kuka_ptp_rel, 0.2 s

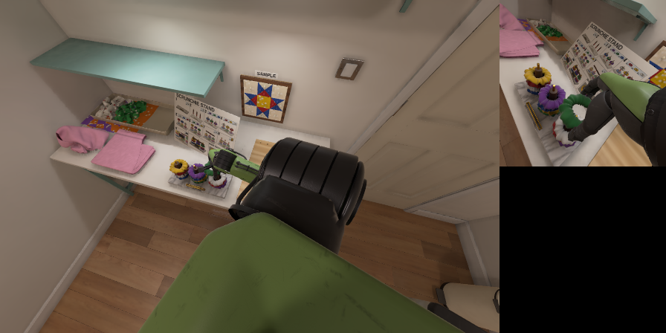R joints -13 23 116 -69 59, 428 -291 945, 15 17 -97, 74 -67 0, 81, tips 15 -1 125, 24 94 126, 6 95 126, -10 42 56. Torso joints 873. Base. Head -58 60. Camera 85 -57 1611, 26 -42 -87, -85 -53 0

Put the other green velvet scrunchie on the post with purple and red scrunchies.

PTP_REL {A1 -0.09, A2 -0.42, A3 -1.81, A4 2.25, A5 -1.07}
GRIP(65.6)
